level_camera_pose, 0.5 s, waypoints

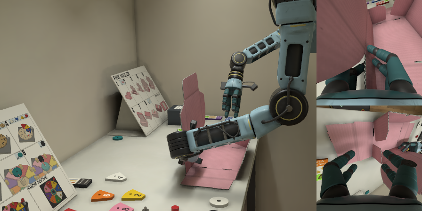R 270 339 1509, -25 83 -50, -26 -56 -79, 61, tips 19 -39 131, 19 39 131, -19 39 131, -19 -39 131. L 90 413 1240, 19 40 89, 91 26 -31, 0, tips 19 2 128, 19 -11 130, -19 1 129, -19 14 130. Base. Camera 1263, -1 20 98, 100 4 0
R568585627475583450474444421061t500500500i500500500m500500500r500500500 L522603560519540589591526469000t500500500i500500500m500500500r500500500 B500500500

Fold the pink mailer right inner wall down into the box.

R573592641473558423480419445069t500496500i500504500m500504500r500496500 L522602559520532593592527471000t500484490i500536475m500528477r500463476
